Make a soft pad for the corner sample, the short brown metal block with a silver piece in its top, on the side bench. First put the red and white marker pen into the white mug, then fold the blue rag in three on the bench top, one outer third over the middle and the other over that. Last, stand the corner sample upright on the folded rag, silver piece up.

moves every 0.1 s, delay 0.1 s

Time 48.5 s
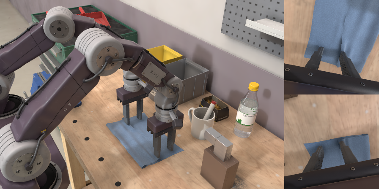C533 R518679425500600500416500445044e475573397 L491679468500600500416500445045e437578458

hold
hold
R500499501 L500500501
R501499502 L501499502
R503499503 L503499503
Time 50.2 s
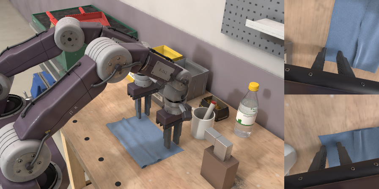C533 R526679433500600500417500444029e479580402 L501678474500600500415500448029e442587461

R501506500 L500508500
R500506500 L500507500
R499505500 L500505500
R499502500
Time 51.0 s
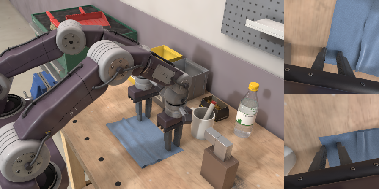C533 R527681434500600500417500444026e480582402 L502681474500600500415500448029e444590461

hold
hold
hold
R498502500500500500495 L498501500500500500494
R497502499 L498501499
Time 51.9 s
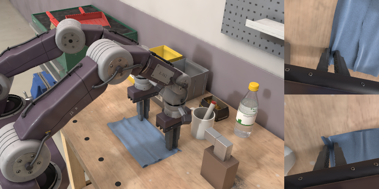C533 R526681433501600500417501444014e480581402 L501681474500600500415501448015e443589461

R497502498 L496501498
R497502498500500501497 L496501499499500501497
R496502498 L497501499
R497502498500500500497 L497501499500500500497
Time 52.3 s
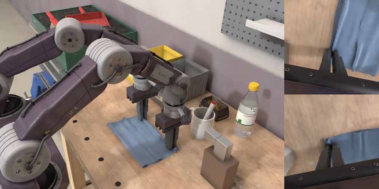C533 R525681433500600501417501444008e480581402 L500681474500600500415500448007e443588461

R496502498
L496501498
R497502498499500500497
R497501498 L497501498500500501497
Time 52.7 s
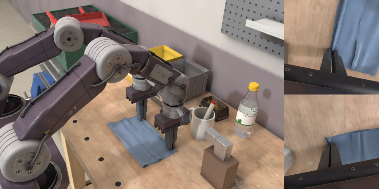C533 R525681433501600501417501444002e479580401 L500681473501600500415501448006e442587461

hold
hold
hold
R498500499 L498499499500500500500
R498498499500500500500 L497497499500500499500
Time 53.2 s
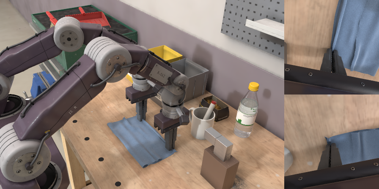C533 R524681433501600500417501444002e479580401 L499681473500600500415500448005e442587461

R498495500501500500500 L497495499
R498492500501500499500 L497493499501500499500
R497490499501500498500 L497491499501500498500
R496489499501500498500 L497489499501500498500
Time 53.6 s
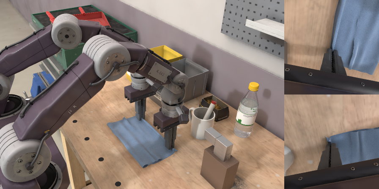C533 R524679432502600501417502444002e478578401 L499679473501600501415502448005e441584460

R495489498502501498500 L495489498501500498500
R494489497502501498500 L494489497502500498500
R492489496501501498500 L493489496502500498500
R492490496501501498500 L491489495501500498500
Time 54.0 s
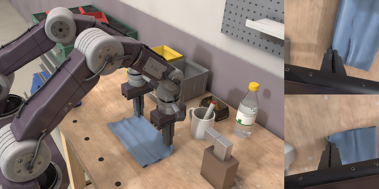C533 R522675432505600504417506445002e474573398 L497675472505600503415506448005e438579459

R491491495501500497500 L490491495501500498500
R490492494502500497500 L489492495502500498500
R489493494502501498500 L489493495502500498500
R489494494501501498500 L489494495501500498500
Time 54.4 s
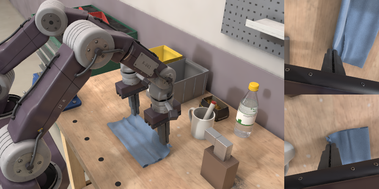C533 R518671429509599506417511446002e470568396 L493671470509599506415510448002e433573457

R488496494501500498500 L488496494501500498500
R488498494501500498500 L487498493501500497497
R488500493501501498500 L487500493502500497500
R488501493502501497500 L487501494
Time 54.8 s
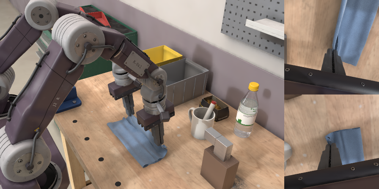C533 R514670427512599508417514447002e465563393 L488670467513599507415515449002e428567454

R489502494502501497500 L488502494501500498500
R489504494501500498500 L490504494501500497500
R489505494501500498500 L490505494502500498500
R489506494501501497500 L490506495502500498500
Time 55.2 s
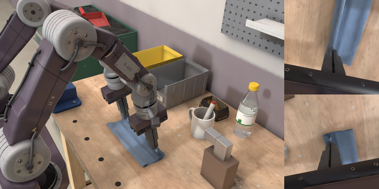C533 R509672424516598510417519448002e461560391 L484672464516598509416519449002e424564453

R490507495501501498500 L490506495502500498500
R491507496502501498500 L491507496501500498500
R494506496 L493506497501500498500
R495505497501500498500 L495505497
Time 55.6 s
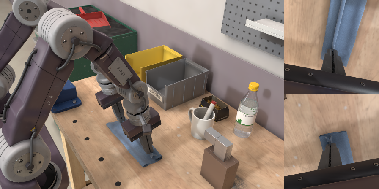C533 R505675422519597512417523449002e460559390 L480675462519598512417522449002e423563451

R496504498 L496504498500500499500
R498502499500500499514 L497503499500500499515
R498500499500500500513 L498501500500500500513
R498499499499500501528 L498499500499500501522
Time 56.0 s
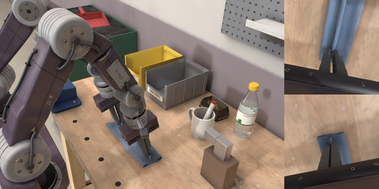C533 R504677421521597513417524449015e460559390 L479676462520597512417523449017e423563450

R499498499498500503500 L499497500499500502500
R499498499498500504531 L499497499498500503526
R499498499498500504500 L499498499498500504500
R498498499498500504500 L498498500498500504500
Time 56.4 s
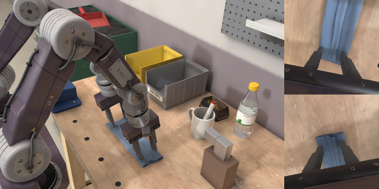C533 R504676421516598510416519449046e460560390 L479676462517598510416519449047e423563451

R498498500
L499499499499500501500
L499499499
hold
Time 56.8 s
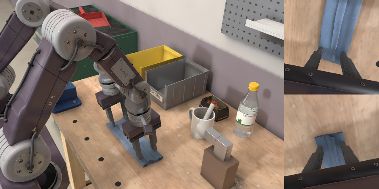C533 R504676421513599509416516449046e461560391 L479675461513599508416515449047e424564452

R499499500499500500503
R499499499499500501500 L499500499499500501500
R498499498499500502503 L499500497499500502506
R496500497498500503500 L498500495498499503500
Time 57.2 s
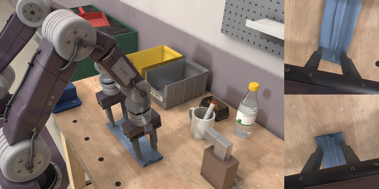C533 R504676421512599508416515448052e461560391 L479676461512599507415514449047e424564452

R495501497497499504504 L497500494497499504504
R495501497497499505500 L496500494497500504500
R495502497497499505504 L496501494497500505503
R496503497497499504500 L496503495497499505500
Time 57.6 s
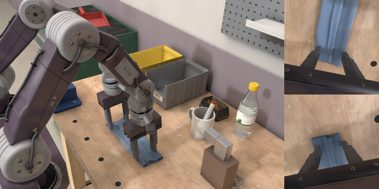C533 R502677420506600504415507447060e463561392 L478676459506600504415507448060e426566452

R496504497497500504500 L497504496497499504500
R496506498498500503500 L497506497498500503500
R496507498499500502500 L498506498
R496504498 L496505497
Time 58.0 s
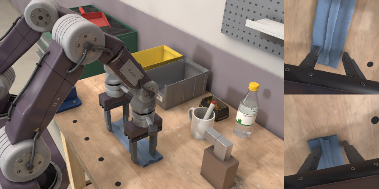C533 R501679419501600500416501446060e465563393 L477678457500600500415500447060e429568452

R495500497 L494502497
R493499496 L493500496
R492499496 L493499496
R493498497 L493498496
